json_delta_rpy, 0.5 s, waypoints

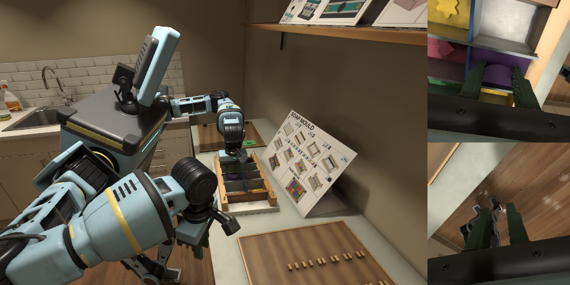R 420 -360 200, 0 0 -100, -24 -97 0, 22. L 464 62 88, 0 0 -100, -97 -23 0, 36. Base. Camera 519 -677 674, -15 86 -49, 99 15 -4

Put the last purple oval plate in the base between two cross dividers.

{"right": {"position": {"x": -0.1, "y": 0.0, "z": 0.0}, "rotation": {"roll": 0.0, "pitch": 0.1, "yaw": 0.0}}, "left": {"position": {"x": 0.0, "y": 0.0, "z": -12.3}, "grip": 0.01}}
